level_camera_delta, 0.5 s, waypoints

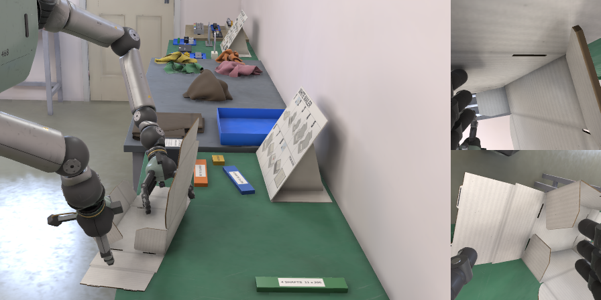R -246 643 1157, 4 78 62, -29 -59 76, 102, tips 0 -60 145, 23 59 147, 0 60 147, -23 59 147. L -133 710 1496, 29 50 -81, 95 -20 22, 109, tips 0 64 145, 23 -65 146, 0 -62 147, -23 -62 147. Base. Camera 758, 1 35 94, 100 -4 0

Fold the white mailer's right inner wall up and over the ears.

R492520478524538524508t500496500i500503500m500503500r500503500 L498506502501500498499t500499501i500502501m500500500r500500501 B500500500
